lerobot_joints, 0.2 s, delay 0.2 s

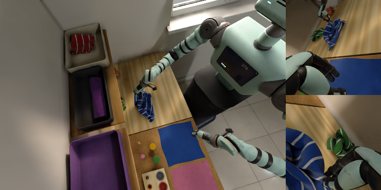R joints 24 25 -14 97 40 -89 52, 529 -245 72, 0 0 -100, 100 -6 0, 0, tips 13 31 105, 18 42 105, 3 42 106. L joints 23 70 -36 130 80 -61 18, 358 200 141, 0 0 -100, -58 82 0, 24, tips 12 -21 105, 18 -58 106, 3 -58 106. Torso joints 299. Base. Camera 637 137 955, -13 -38 -92, -88 47 -7
{"right_j1.pos": 23.5, "right_j2.pos": 25.2, "right_j3.pos": -14.2, "right_j4.pos": 96.7, "right_j5.pos": 39.8, "right_j6.pos": -88.5, "right_j7.pos": 52.5, "right_grip.pos": 0, "right_thumb_x.pos": 12.6, "right_thumb_y.pos": 30.6, "right_thumb_z.pos": 105.3, "right_index_x.pos": 18.4, "right_index_y.pos": 42.0, "right_index_z.pos": 105.4, "right_middle_x.pos": 2.8, "right_middle_y.pos": 41.9, "right_middle_z.pos": 105.6, "left_j1.pos": 22.8, "left_j2.pos": 69.7, "left_j3.pos": -36.0, "left_j4.pos": 130.3, "left_j5.pos": 80.3, "left_j6.pos": -61.2, "left_j7.pos": 18.4, "left_grip.pos": 30, "left_thumb_x.pos": 12.3, "left_thumb_y.pos": -21.1, "left_thumb_z.pos": 104.9, "left_index_x.pos": 17.5, "left_index_y.pos": -57.6, "left_index_z.pos": 105.7, "left_middle_x.pos": 3.1, "left_middle_y.pos": -57.6, "left_middle_z.pos": 105.5, "t1.pos": 299.2, "forward.pos": 0.0, "left.pos": 0.0, "turn_left.pos": 0.0}

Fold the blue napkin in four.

{"right_j1.pos": 27.0, "right_j2.pos": 24.4, "right_j3.pos": -17.7, "right_j4.pos": 93.4, "right_j5.pos": 40.3, "right_j6.pos": -85.8, "right_j7.pos": 50.5, "right_grip.pos": 0, "right_thumb_x.pos": 13.5, "right_thumb_y.pos": 43.7, "right_thumb_z.pos": 101.2, "right_index_x.pos": 17.1, "right_index_y.pos": 34.2, "right_index_z.pos": 102.3, "right_middle_x.pos": 3.4, "right_middle_y.pos": 37.5, "right_middle_z.pos": 103.2, "left_j1.pos": 22.7, "left_j2.pos": 69.7, "left_j3.pos": -36.0, "left_j4.pos": 130.3, "left_j5.pos": 80.3, "left_j6.pos": -61.2, "left_j7.pos": 18.3, "left_grip.pos": 30, "left_thumb_x.pos": 12.2, "left_thumb_y.pos": -20.9, "left_thumb_z.pos": 104.9, "left_index_x.pos": 17.4, "left_index_y.pos": -57.4, "left_index_z.pos": 105.8, "left_middle_x.pos": 3.2, "left_middle_y.pos": -56.9, "left_middle_z.pos": 105.5, "t1.pos": 299.1, "forward.pos": 3.8, "left.pos": 8.7, "turn_left.pos": -4.1}
